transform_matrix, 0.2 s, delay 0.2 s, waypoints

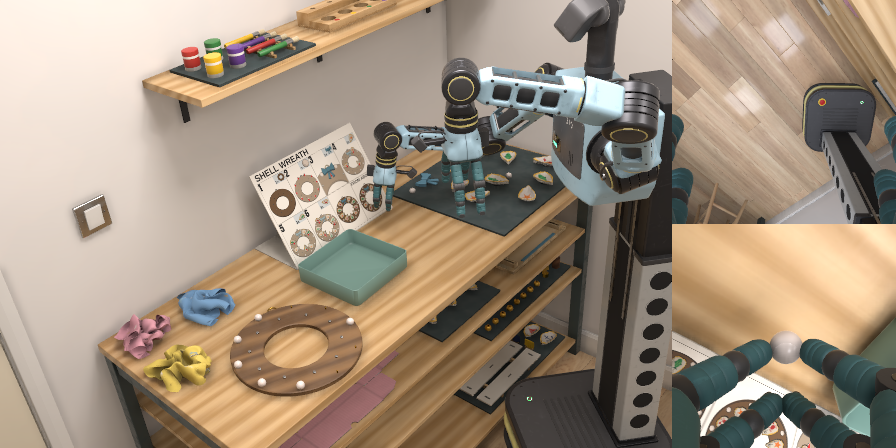R 532 -345 107, 13 -4 -99, 25 97 0, 15, tips 19 -14 131, 19 17 131, -19 6 131, -19 -8 131. L 452 357 524, 0 0 -100, 0 -100 0, 112, tips 19 66 131, 19 -66 131, -19 -66 131, -19 66 131. Base. Camera 729 1572 1242, -2 -85 -53, -99 9 -10
right matrix: -0.960 0.251 0.127 0.532 0.248 0.968 -0.036 -0.345 -0.132 -0.003 -0.991 0.107; gripper: 0.015; thumb: 0.019 -0.014 0.131; index: 0.019 0.017 0.131; middle: -0.019 0.006 0.131; ring: -0.019 -0.008 0.131
left matrix: 1.000 0.000 -0.002 0.452 0.000 -1.000 0.000 0.357 -0.002 0.000 -1.000 0.524; gripper: 0.112; thumb: 0.019 0.066 0.131; index: 0.019 -0.066 0.131; middle: -0.019 -0.066 0.131; ring: -0.019 0.066 0.131
base: 0.000 0.000 0.000

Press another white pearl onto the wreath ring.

right matrix: -0.952 0.274 0.137 0.601 0.272 0.962 -0.036 -0.251 -0.141 0.003 -0.990 0.107; gripper: 0.001; thumb: 0.019 -0.013 0.130; index: 0.019 0.014 0.130; middle: -0.019 0.004 0.130; ring: -0.019 -0.005 0.129
left matrix: 1.000 0.000 -0.001 0.452 0.000 -1.000 -0.001 0.356 -0.001 0.001 -1.000 0.525
base: -0.001 0.000 0.000
